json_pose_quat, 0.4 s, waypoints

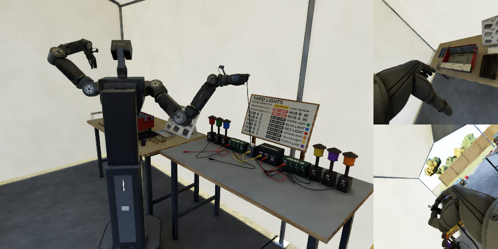R -231 -747 1438, 9 -99 5, -99 -8 13, 2, tips 14 27 90, 17 47 92, 5 38 53, -8 36 47, -18 35 43. L 478 304 1446, 0 0 -100, -100 0 0, 81, tips 13 10 103, 18 -89 104, 3 -90 105, -11 -90 102, -24 -88 86. Base. Camera -1611 -324 1570, 96 -5 -28, -6 -100 0
{"right": {"position": [-0.231, -0.747, 1.438], "rotation": [0.523, 0.537, -0.432, 0.501], "gripper": 0.002, "thumb": [0.014, 0.027, 0.090], "index": [0.017, 0.047, 0.092], "middle": [0.005, 0.038, 0.053], "ring": [-0.008, 0.036, 0.047], "little": [-0.018, 0.035, 0.043]}, "left": {"position": [0.478, 0.304, 1.446], "rotation": [0.000, -0.707, 0.707, 0.000], "gripper": 0.081, "thumb": [0.013, 0.010, 0.103], "index": [0.018, -0.089, 0.104], "middle": [0.003, -0.090, 0.105], "ring": [-0.011, -0.090, 0.102], "little": [-0.024, -0.088, 0.086]}, "base": [0.000, 0.000, 0.000]}

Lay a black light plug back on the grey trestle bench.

{"right": {"position": [-0.125, -0.671, 1.371], "rotation": [0.323, 0.674, -0.351, 0.564], "gripper": 0.000, "thumb": [0.016, 0.037, 0.086], "index": [0.017, 0.038, 0.086]}}
